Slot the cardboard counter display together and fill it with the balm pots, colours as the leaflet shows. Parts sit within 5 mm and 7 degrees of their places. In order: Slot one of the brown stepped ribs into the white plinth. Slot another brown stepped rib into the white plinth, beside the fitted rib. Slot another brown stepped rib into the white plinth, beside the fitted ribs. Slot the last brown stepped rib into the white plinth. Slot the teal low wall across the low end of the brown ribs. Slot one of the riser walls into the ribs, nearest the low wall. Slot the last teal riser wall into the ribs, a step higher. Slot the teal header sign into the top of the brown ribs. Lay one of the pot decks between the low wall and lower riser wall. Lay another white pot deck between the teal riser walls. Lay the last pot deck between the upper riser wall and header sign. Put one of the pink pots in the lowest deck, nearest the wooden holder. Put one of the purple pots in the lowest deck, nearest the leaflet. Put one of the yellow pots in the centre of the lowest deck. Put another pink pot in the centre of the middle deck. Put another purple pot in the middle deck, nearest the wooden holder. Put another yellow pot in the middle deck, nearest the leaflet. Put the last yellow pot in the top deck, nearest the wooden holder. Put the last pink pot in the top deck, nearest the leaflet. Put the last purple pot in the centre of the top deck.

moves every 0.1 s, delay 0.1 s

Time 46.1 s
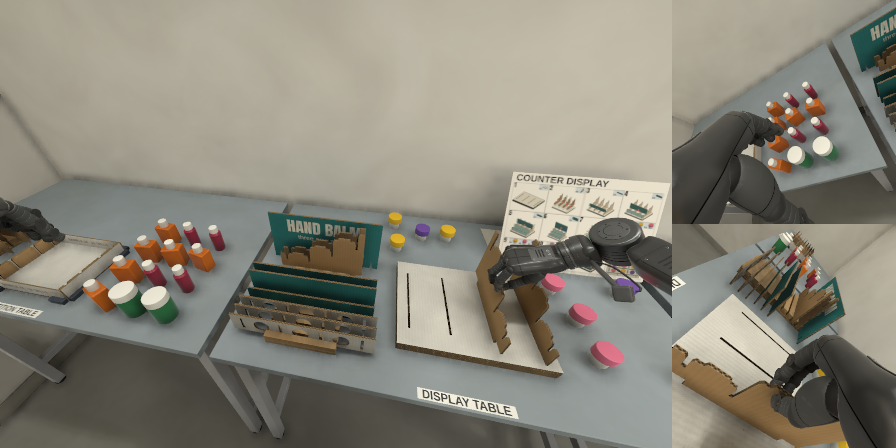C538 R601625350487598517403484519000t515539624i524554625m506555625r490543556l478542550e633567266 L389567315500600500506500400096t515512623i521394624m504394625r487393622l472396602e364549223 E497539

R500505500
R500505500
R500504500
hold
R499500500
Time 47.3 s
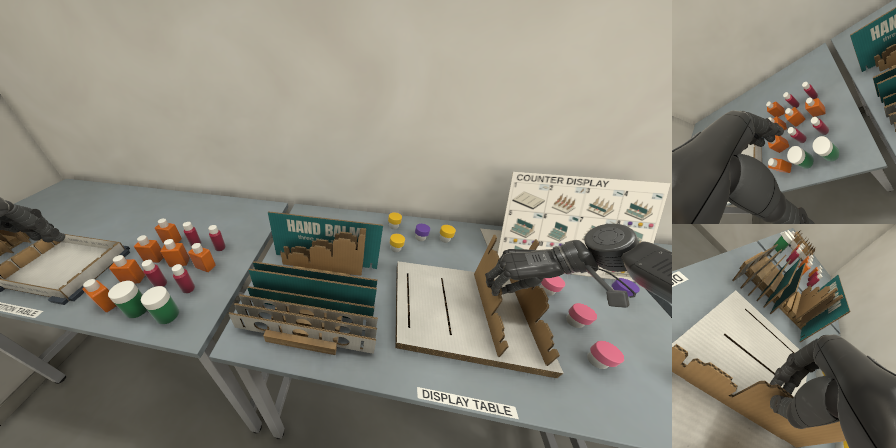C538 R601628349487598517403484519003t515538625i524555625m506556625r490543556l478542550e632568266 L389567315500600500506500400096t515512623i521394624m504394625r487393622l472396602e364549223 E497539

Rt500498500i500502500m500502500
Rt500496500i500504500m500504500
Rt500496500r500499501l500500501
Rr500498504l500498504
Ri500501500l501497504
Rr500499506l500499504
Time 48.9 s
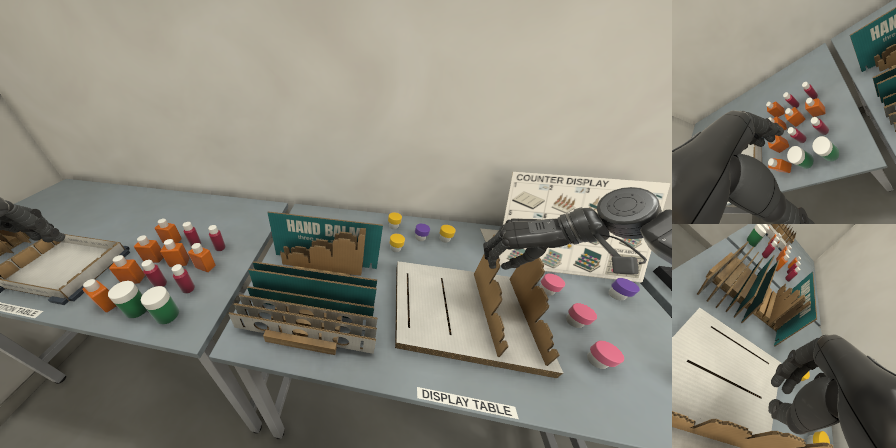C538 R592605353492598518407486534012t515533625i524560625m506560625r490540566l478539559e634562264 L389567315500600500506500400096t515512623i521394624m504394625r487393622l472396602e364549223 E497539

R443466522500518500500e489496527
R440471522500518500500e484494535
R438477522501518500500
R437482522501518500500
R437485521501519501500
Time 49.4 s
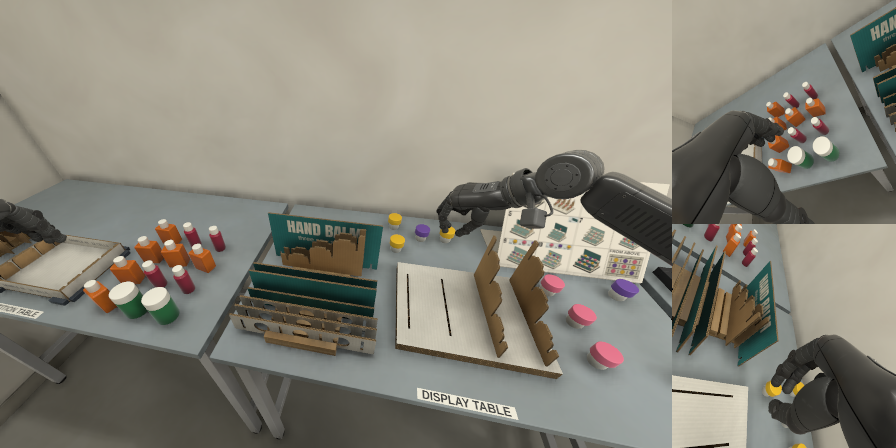C538 R564590364499598520421487560012t515533625i524560625m506560625r490540566l478539559e627560279 L389568315500600500506500400096t515512623i521394624m504394625r487393622l472396602e364549223 E497539

R436489521501520501500
R436495521501520501500
R435499521502521502500e448497546
R435506520503522502500e443499542
R436512518504523502500e437503538
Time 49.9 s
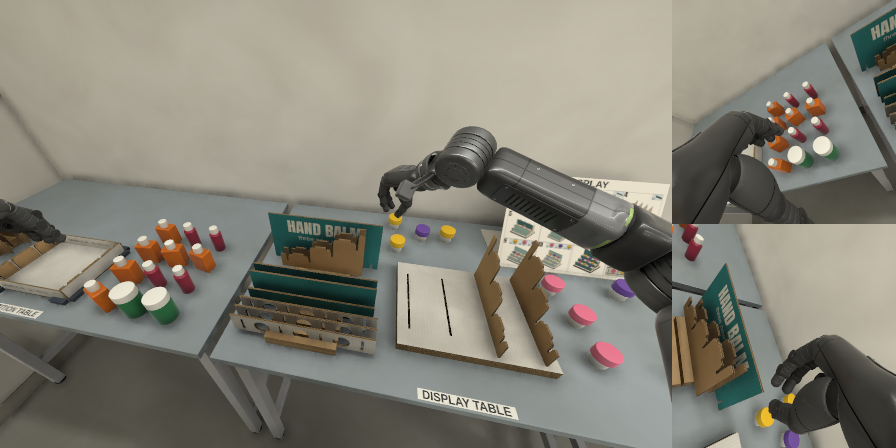C538 R535585373504598521443485581012t515533625i524560625m506560625r490540566l478539559e607559302 L389568315500600500506500400096t515512623i521394624m504394625r487393622l472396602e364549223 E497539

R439521516504524502500e433509532
R442530514505525502500e428515526
R448539511506526502500e428520518
R455548508507526502500e432526509
R467552504507523502500e441529502
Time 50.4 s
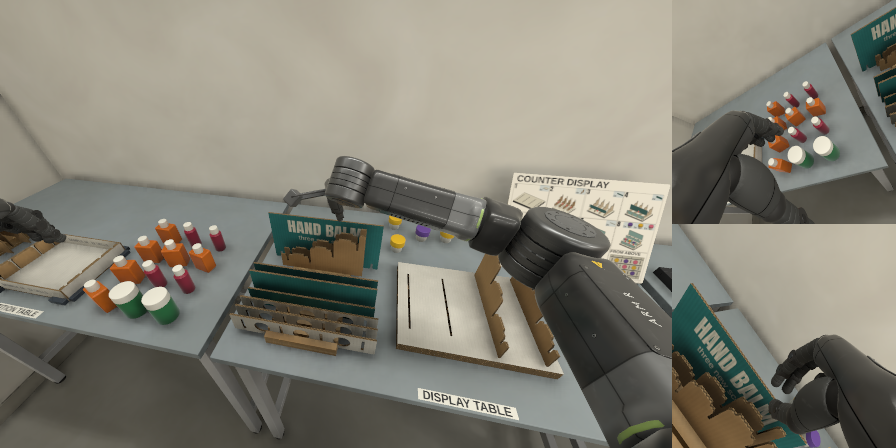C538 R501596383510596525485476596012t515533625i524560625m506560625r490540566l478539559e574564317 L389568315500600500506500400096t515512623i521394624m504394625r487393622l472396602e365549222 E497539

R478554501507520501500e451530496
R490548500505516500500e463526494
R496538499504512500500e473521493
R500523498503507500500e485513495
hold
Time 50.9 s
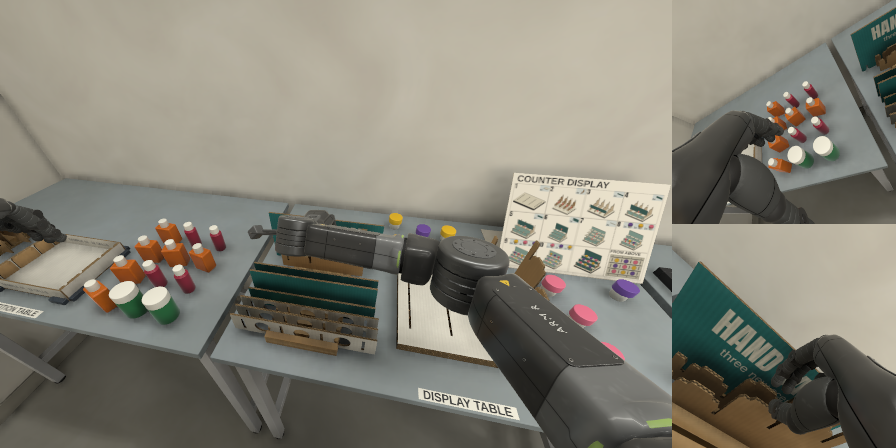C538 R490620385517594530516467593012t515533625i524560625m506560625r490540566l478539559e552577316 L389568315500600500506500400096t515512623i521394624m504394625r487393622l472396602e365549223 E497539

hold
hold
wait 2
R502499499
hold
hold
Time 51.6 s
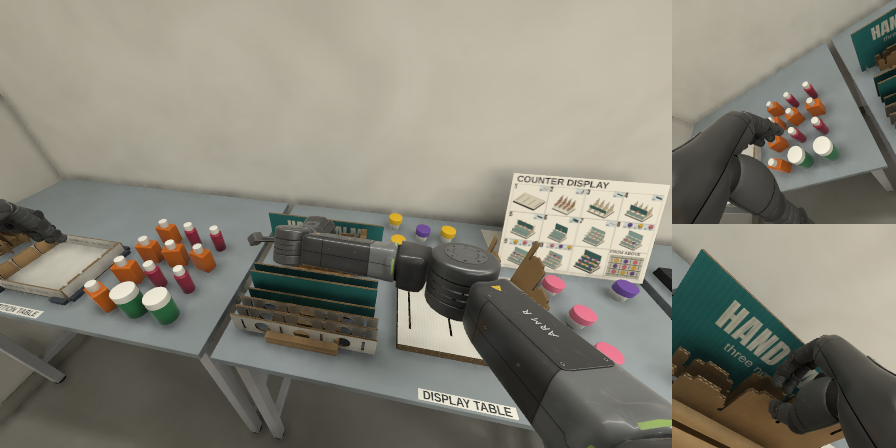C538 R490623385518593531518465592012t515533625i524560625m506560625r490540566l478539559e550578316 L389568315500600500506500400096t515512623i521394624m504394625r487393622l472396602e365549223 E497539

hold
R502505501
R502511502
R501514501
R501512500
hold
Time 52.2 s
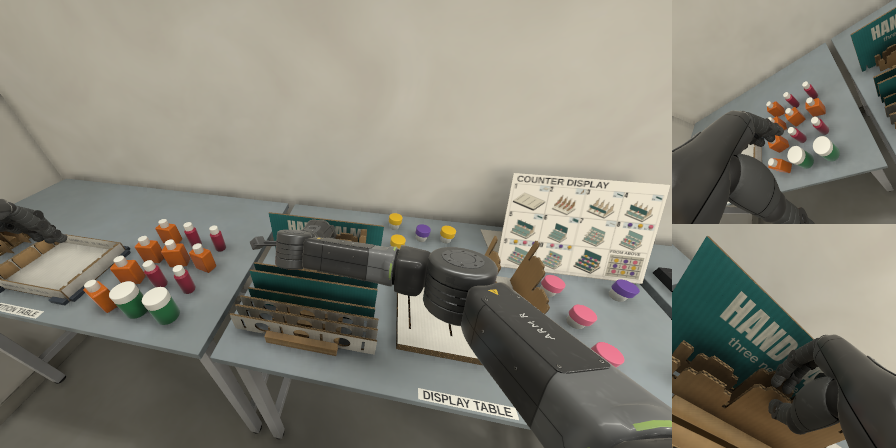C538 R490627385518593531518466592012t515533625i524560625m506560625r490540566l478539559e550580315 L389568315500600500506500400096t515512623i521394624m504394625r487393622l472396602e365549223 E497539

R501501499
R501499499
Rt500506500i499496500m500495500
hold
Rt500506500i500495500m500495500
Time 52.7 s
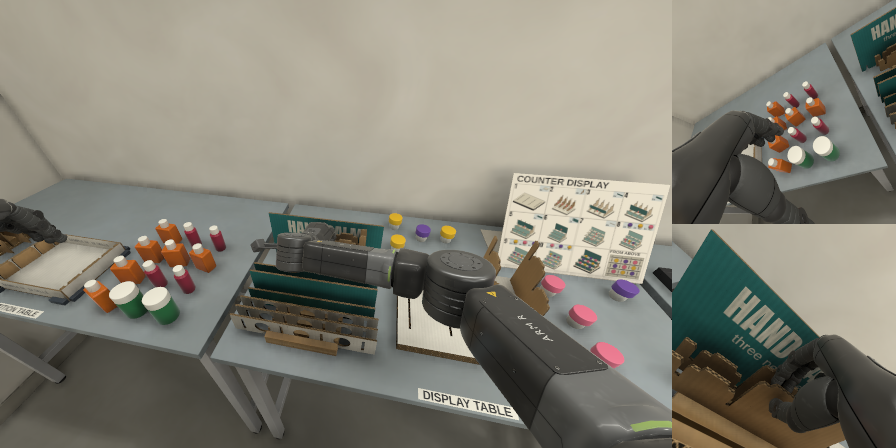C538 R490629385518593531518465592008t515536625i524558625m507558625r490540566l478539559e549581315 L389568315500600500506500400096t515512623i521394624m504394625r487393622l472396602e365549223 E497539

Rt500504500i500495500
Rt500501499i500495500m499500500
Rt501506498i499499499m500498499
Rt501512496i499497498m500495498r500500498l501500499
Rt502517494i499495497m500493497r500500497l501500497
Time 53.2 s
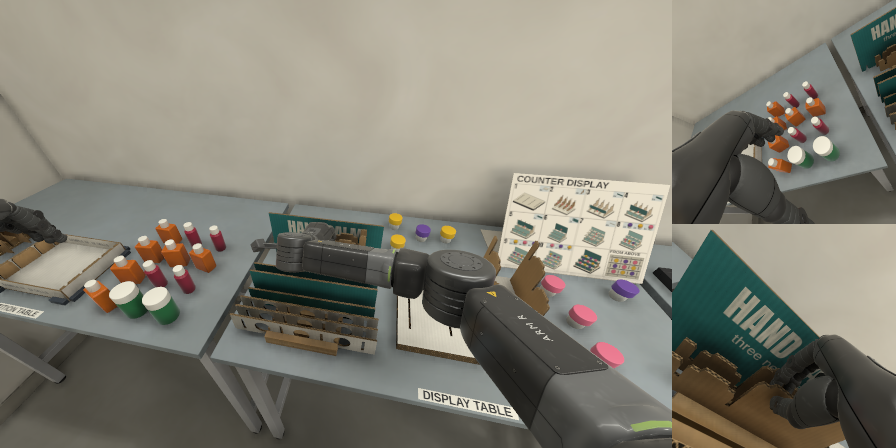C538 R490629385518593531518466592003t515538625i524555626m506556626r490540566l478539559e549581315 L389568315500600500506500400096t515512623i521394624m504394625r487393622l472396602e365549223 E497539

R501495499i499493497r500500497
R501489499499500500500m499492496r500500497l501500497
R501483500497500501500r500500497
R501479501493500502500r500500497l500500498
R502472501490500502500r500500497l500500498
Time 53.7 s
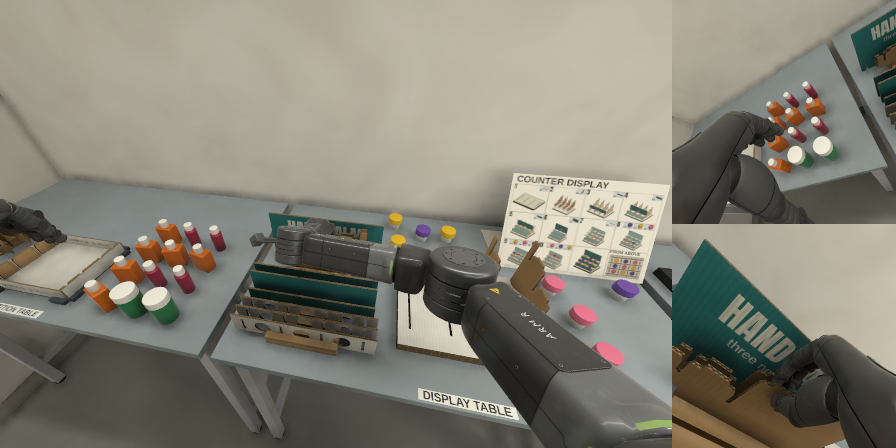C538 R490624385517594528518469593001t515540624i524555625m507556625r490540561l479540555e550580315 L389568315500600500506500400096t515512623i521394624m504394625r487393622l472396602e365549223 E497539

R502462501490500502500e500476506
R501452500493500501500i498494498r500501497l500501498e498470507
R500445500
R500441499
R501441499m499494497r500501499l500501499
